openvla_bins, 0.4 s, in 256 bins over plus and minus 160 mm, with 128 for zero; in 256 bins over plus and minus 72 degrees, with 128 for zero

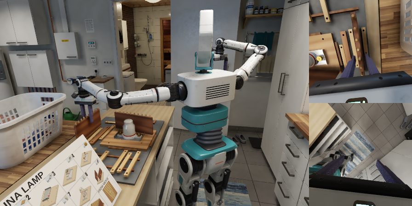R 521 -233 1614, 3 94 33, 91 -16 38, 128. L -440 115 1308, 4 95 32, -97 -4 23, 38. Base. Camera 647, -3 -94 -33

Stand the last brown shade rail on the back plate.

128 128 128 128 128 128 255 128 131 129 128 128 128 0 128 128 128
